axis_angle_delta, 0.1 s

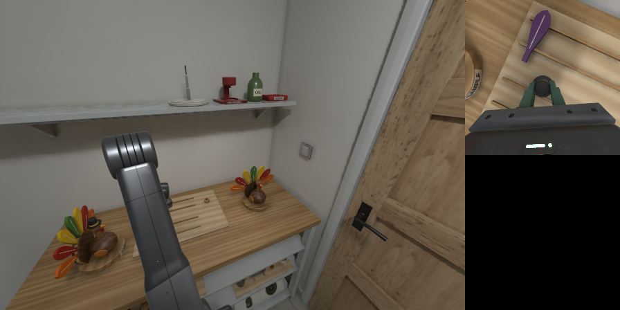R 632 98 918, 32 19 -93, 50 -87 0, 28. Base. Camera -82 -34 1569, 84 -34 -42, -37 -93 0

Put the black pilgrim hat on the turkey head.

position: 0.1 -1.2 0.5; rotation: 0.27 0.96 0.00 0.3; gripper: 2.0
base: 0.0 0.0 0.0
